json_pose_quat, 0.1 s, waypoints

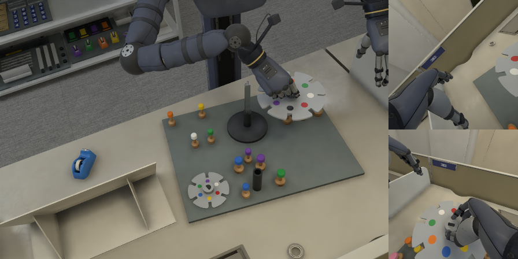R 542 40 257, -11 49 -87, 97 24 1, 16, tips 15 26 124, 15 69 125, 7 45 62, -10 43 56, -22 42 50. L 571 250 302, 0 0 -100, -100 0 0, 96, tips 15 12 123, 21 -106 124, 4 -106 125, -13 -107 122, -28 -104 102. Camera 1249 -313 1045, -63 6 -77, 21 97 -10
{"right": {"position": [0.542, 0.040, 0.257], "rotation": [0.201, -0.596, -0.760, -0.164], "gripper": 0.016, "thumb": [0.015, 0.026, 0.124], "index": [0.015, 0.069, 0.125], "middle": [0.007, 0.045, 0.062], "ring": [-0.010, 0.043, 0.056], "little": [-0.022, 0.042, 0.050]}, "left": {"position": [0.571, 0.250, 0.302], "rotation": [0.001, 0.707, -0.707, 0.000], "gripper": 0.096, "thumb": [0.015, 0.012, 0.123], "index": [0.021, -0.106, 0.124], "middle": [0.004, -0.106, 0.125], "ring": [-0.013, -0.107, 0.122], "little": [-0.028, -0.104, 0.102]}}

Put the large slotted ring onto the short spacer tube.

{"right": {"position": [0.512, 0.008, 0.284], "rotation": [0.196, -0.636, -0.727, -0.171], "gripper": 0.001, "thumb": [0.017, 0.048, 0.117], "index": [0.018, 0.047, 0.118], "middle": [0.007, 0.044, 0.063], "ring": [-0.010, 0.041, 0.057]}, "left": {"position": [0.570, 0.250, 0.302], "rotation": [0.000, 0.707, -0.707, 0.000]}}
